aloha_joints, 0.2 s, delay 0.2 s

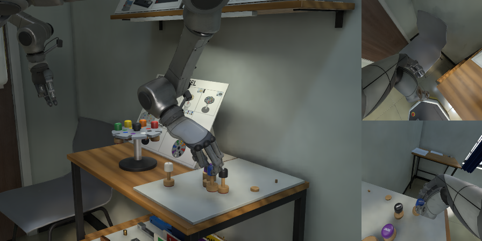R joints 84 49 -119 106 -124 84 9, 535 -329 898, 37 -7 -93, -7 -100 5, 17, tips 16 35 133, 25 67 135, 7 68 135, -11 44 66. L joints 69 100 -94 131 -112 58 -43, 393 374 1000, 9 -50 -86, -20 -86 47, 49, tips 13 -18 134, 26 -84 136, 7 -84 136, -11 -43 72. Torso joints 826. Base. Camera -112 -1048 1238, 59 77 -22, 79 -61 -1
[1.203, 1.744, -1.646, 2.278, -1.947, 1.016, -0.756, 0.47, 0.013, -0.018, 0.134, 0.026, -0.084, 0.136, 0.007, -0.084, 0.136, -0.011, -0.043, 0.072, 1.467, 0.847, -2.072, 1.845, -2.167, 1.467, 0.153, 0.16, 0.016, 0.035, 0.133, 0.025, 0.067, 0.135, 0.007, 0.068, 0.135, -0.011, 0.044, 0.066, 0.826, 0.000, 0.000, 0.000]

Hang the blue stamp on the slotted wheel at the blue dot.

[1.202, 1.742, -1.647, 2.275, -1.948, 1.014, -0.757, 0.47, 0.013, -0.019, 0.134, 0.026, -0.084, 0.135, 0.007, -0.084, 0.136, -0.011, -0.044, 0.072, 1.576, 0.797, -2.032, 1.972, -2.090, 1.544, 0.118, 0.02, 0.016, 0.047, 0.130, 0.025, 0.061, 0.133, 0.007, 0.061, 0.133, -0.011, 0.045, 0.061, 0.827, 0.000, 0.000, 0.000]
